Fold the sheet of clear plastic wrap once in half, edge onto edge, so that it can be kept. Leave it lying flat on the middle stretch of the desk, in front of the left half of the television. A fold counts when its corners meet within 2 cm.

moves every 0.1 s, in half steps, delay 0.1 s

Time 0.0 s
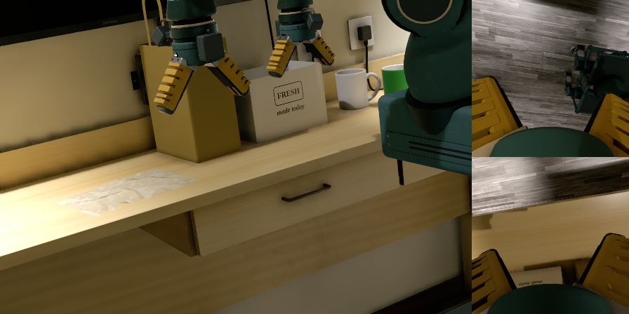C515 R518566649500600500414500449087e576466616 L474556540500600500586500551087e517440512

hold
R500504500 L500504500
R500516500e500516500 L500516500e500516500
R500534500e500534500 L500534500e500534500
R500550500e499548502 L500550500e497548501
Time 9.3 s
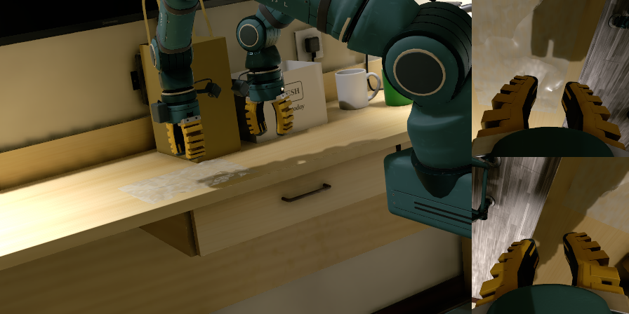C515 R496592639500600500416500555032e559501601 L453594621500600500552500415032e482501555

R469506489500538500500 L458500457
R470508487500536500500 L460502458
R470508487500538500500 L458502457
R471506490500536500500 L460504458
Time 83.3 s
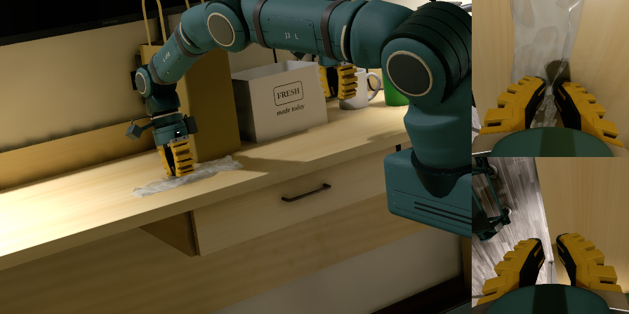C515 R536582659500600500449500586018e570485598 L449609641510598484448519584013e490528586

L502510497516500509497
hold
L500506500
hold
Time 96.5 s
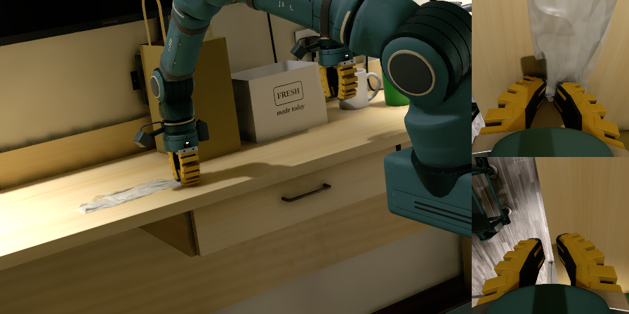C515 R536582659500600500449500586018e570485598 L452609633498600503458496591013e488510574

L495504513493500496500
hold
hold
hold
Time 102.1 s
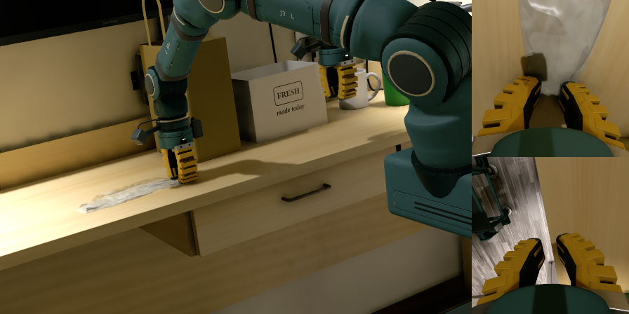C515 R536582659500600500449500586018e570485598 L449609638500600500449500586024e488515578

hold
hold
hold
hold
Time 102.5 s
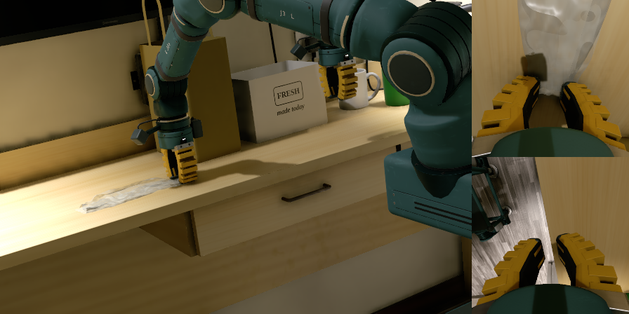C515 R536582659500600500449500586018e570485598 L449609638500600500449500586046e488515578

L501506498
L501506498
hold
hold
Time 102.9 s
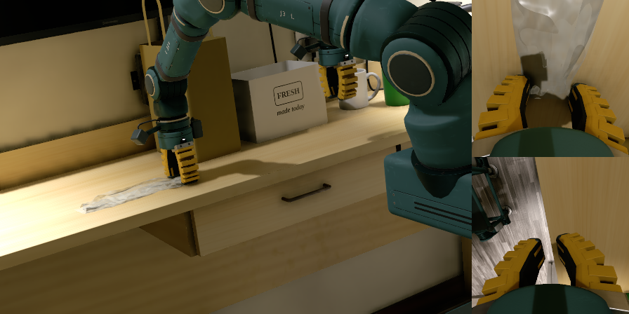C515 R536582659500600500449500586018e570485598 L449609638500600500449500586047e488515578

hold
hold
L500490500
L502472501
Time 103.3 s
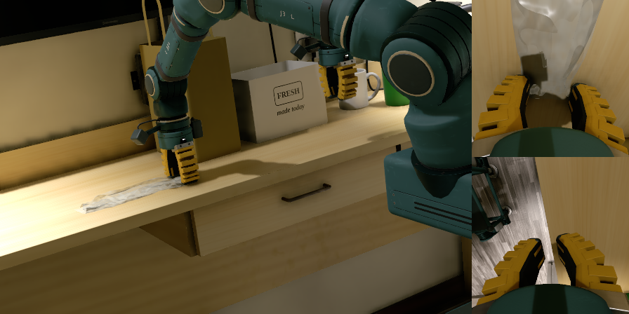C515 R536582659500600500449500586018e570485598 L449609638500600500449500586048e488515578

L504454505500500500500
L507448509
L507456511
L507466511
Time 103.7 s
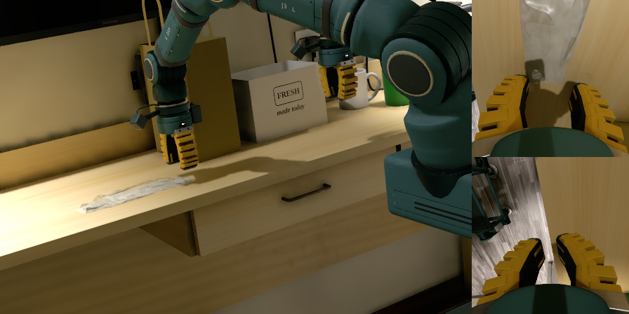C515 R536582659500600500449500586018e570485598 L450600639500600500449500586048e490509577

L505482507
L502492504
hold
hold
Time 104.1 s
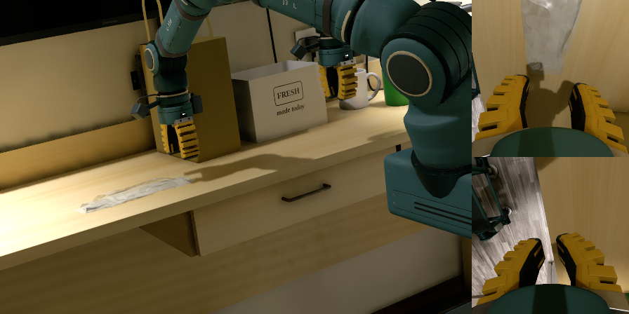C515 R536582659500600500449500586018e570485598 L451597640500600500448500586048e491508577

L517484487
L535468472
L558454457
L573454448
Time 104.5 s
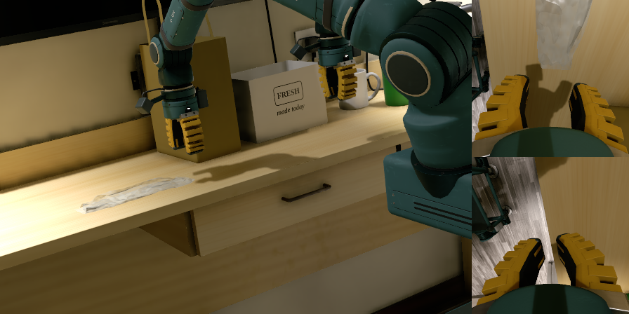C515 R536582659500600500449500586018e570485598 L458592636500600500449500586048e494499573

L583458442
L586464441
L586472441e531436451
L581480445
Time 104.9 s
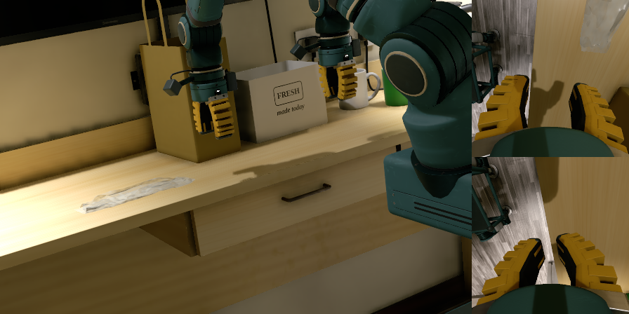C515 R536582659500600500449500586018e570485598 L475584624499600500449499586048e501483563

L566488455
L550492467
L529496482
hold
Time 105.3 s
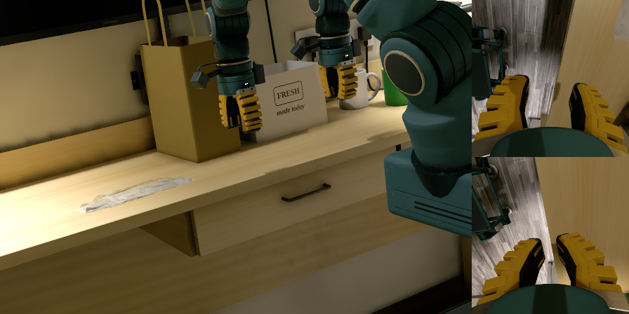C515 R536582659500600500449500586018e570485598 L486582617500600500448500586048e505477557

hold
hold
hold
hold
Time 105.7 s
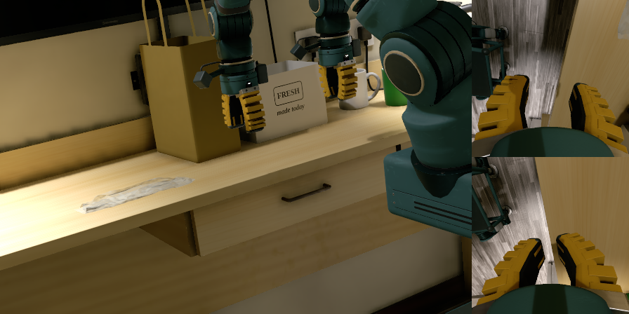C515 R536582659500600500449500586018e570485598 L486582617500600500449500586048e505477557

hold
hold
hold
hold
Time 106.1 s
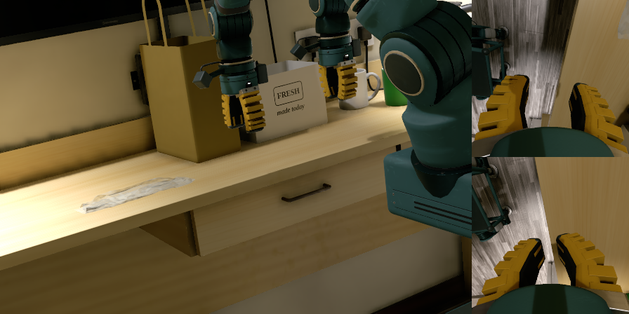C515 R536582659500600500449500586018e570485598 L486582617500600500449500586048e505477557

hold
hold
hold
hold
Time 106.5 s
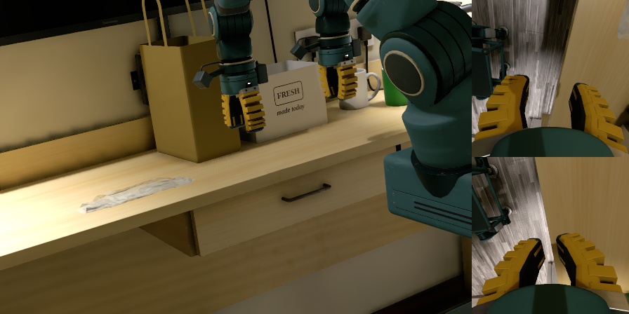C515 R536582659500600500449500586018e570485598 L486582617500600500449500586048e505477557

hold
hold
hold
hold
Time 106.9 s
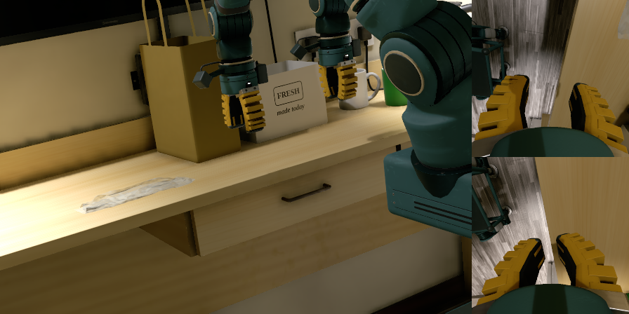C515 R536582659500600500449500586018e570485598 L486582617500600500449500586048e505477557

done
